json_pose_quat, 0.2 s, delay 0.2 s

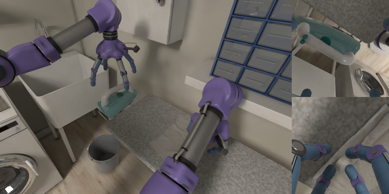R 675 -497 942, 7 -2 -100, 29 96 0, 43, tips 0 -37 179, 27 0 180, 0 26 180, -26 0 179. L 738 -30 1090, 0 0 -100, -43 -90 0, 195, tips 0 110 179, 110 0 179, 0 -110 179, -110 0 179. Camera 244 -458 1463, 70 36 -61, 48 -88 3
{"right": {"position": [0.675, -0.497, 0.942], "rotation": [0.037, 0.144, 0.989, -0.006], "gripper": 0.043, "thumb": [0.000, -0.037, 0.179], "index": [0.027, 0.000, 0.180], "middle": [0.000, 0.026, 0.180], "ring": [-0.026, 0.000, 0.179]}, "left": {"position": [0.738, -0.030, 1.090], "rotation": [0.001, 0.976, -0.218, -0.001], "gripper": 0.195, "thumb": [0.000, 0.110, 0.179], "index": [0.110, 0.000, 0.179], "middle": [0.000, -0.110, 0.179], "ring": [-0.110, 0.000, 0.179]}}

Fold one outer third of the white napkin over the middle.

{"right": {"position": [0.675, -0.499, 0.940], "rotation": [0.033, 0.144, 0.989, -0.006], "gripper": 0.014, "thumb": [0.000, -0.017, 0.179], "index": [0.016, 0.000, 0.179], "middle": [0.000, 0.016, 0.179], "ring": [-0.016, 0.000, 0.179]}}
